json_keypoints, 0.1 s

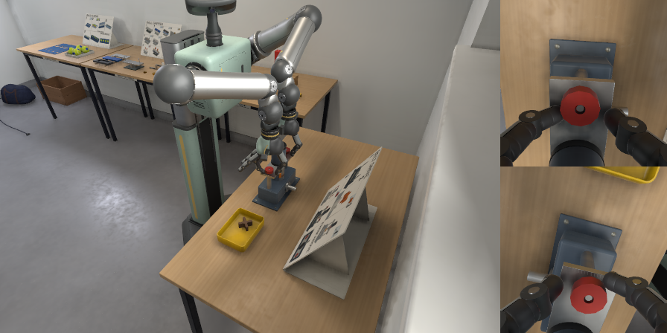R 431 -246 962, 0 0 -100, -94 -34 0, 33, tips 0 -27 145, 23 102 129, 0 24 146, -23 101 130. L 426 -101 961, 0 0 -100, 100 -1 0, 33, tips 0 27 145, 23 -100 131, 0 -24 147, -23 -102 129. Base. Camera 821 -1001 1625, -42 68 -60, 86 51 -3
{"right": {"points": [431.0, -246.3, 1081.6, 456.0, -236.9, 961.6, 405.9, -254.7, 961.6], "thumb": [0.0, -26.7, 144.9], "index": [23.0, 102.3, 129.2], "middle": [0.0, 24.2, 146.4], "ring": [-23.0, 101.3, 130.4]}, "left": {"points": [426.1, -101.4, 1080.7, 453.1, -101.3, 960.7, 399.9, -100.8, 960.6], "thumb": [0.0, 26.6, 145.1], "index": [23.0, -100.5, 131.1], "middle": [0.0, -24.3, 146.5], "ring": [-23.0, -102.1, 129.3]}, "base": [0.0, 0.0, 0.000]}

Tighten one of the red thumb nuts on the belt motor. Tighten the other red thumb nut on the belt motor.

{"right": {"points": [425.4, -236.2, 1081.9, 449.4, -226.2, 961.8, 401.4, -247.1, 961.9], "thumb": [0.0, -26.3, 144.7], "index": [23.0, 101.7, 130.0], "middle": [0.0, 24.1, 146.5], "ring": [-23.0, 103.2, 128.5]}, "left": {"points": [423.3, -89.7, 1080.9, 449.8, -88.6, 961.0, 397.5, -92.2, 960.8], "thumb": [0.0, 26.0, 145.2], "index": [23.0, -102.8, 128.9], "middle": [0.0, -24.4, 146.7]}, "base": [0.3, 0.8, 0.001]}
